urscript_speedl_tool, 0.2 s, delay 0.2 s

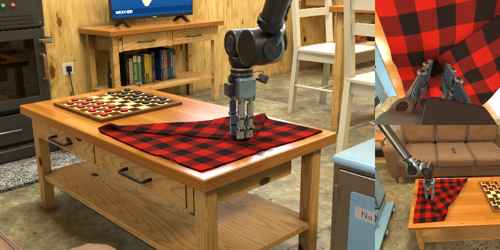R 145 418 1401, -1 100 0, -35 -1 94, 31. Camera 903, -1 27 96, 100 3 0

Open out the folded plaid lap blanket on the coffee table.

speedl(in_tool([0.059, 0.000, -0.062, 0.00, 0.00, 0.00]), a=5)
rq_move(154)
